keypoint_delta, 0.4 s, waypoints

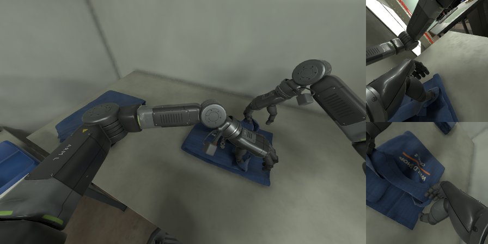R 316 385 352, 23 97 -11, -87 26 41, 50, tips 15 14 124, 21 79 126, 4 80 125, -12 80 121, -28 82 110. L 218 384 166, 31 94 -14, -85 34 41, 50, tips 15 -15 125, 21 -79 125, 4 -79 125, -13 -79 122, -27 -82 110. Base. Head 5 38. Camera 463, -1 74 68, 100 2 0

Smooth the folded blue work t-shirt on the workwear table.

R477475507520485491524500489t500500500i500500500m500500500r500500500l500500500 L494470505512499493516487490t500500500i500500500m500500500r500500500l500500500 B500500500
